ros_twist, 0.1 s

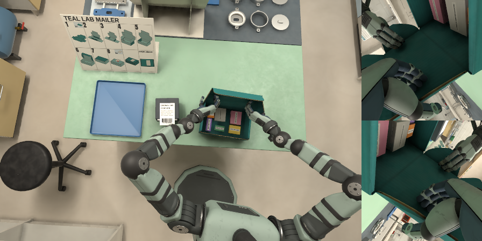R 588 -48 1012, 90 1 -43, -2 100 -1, 41, tips 12 12 104, 17 66 105, 4 66 105, -10 66 102. L 582 174 1013, 90 6 -42, -7 100 -1, 42, tips 12 -11 104, 18 -66 106, 3 -66 105, -11 -66 102. Base. Camera 284 270 1964, 18 2 -98, 18 -98 1

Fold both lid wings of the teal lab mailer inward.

right_twist: {linear: {x: 0.036, y: 0.077, z: -0.008}, angular: {x: -0.07, y: 0.03, z: -0.92}}
right_gripper: {position: 0.039}
right_thumb: {thumb_x: -0.002, thumb_y: 0.012, thumb_z: -0.001}
right_index: {index_x: 0.000, index_y: 0.000, index_z: 0.000}
right_middle: {middle_x: 0.000, middle_y: 0.000, middle_z: 0.000}
right_ring: {ring_x: 0.000, ring_y: -0.001, ring_z: 0.012}
left_twist: {linear: {x: 0.045, y: -0.071, z: -0.006}, angular: {x: 0.09, y: -0.01, z: 1.02}}
left_gripper: {position: 0.039}
left_thumb: {thumb_x: 0.000, thumb_y: 0.000, thumb_z: 0.000}
left_index: {index_x: 0.000, index_y: 0.000, index_z: 0.000}
left_middle: {middle_x: 0.000, middle_y: 0.000, middle_z: 0.000}
left_ring: {ring_x: 0.000, ring_y: 0.000, ring_z: 0.000}
cmd_vel: {linear: {x: 0.000, y: 0.000}, angular: {z: 0.00}}
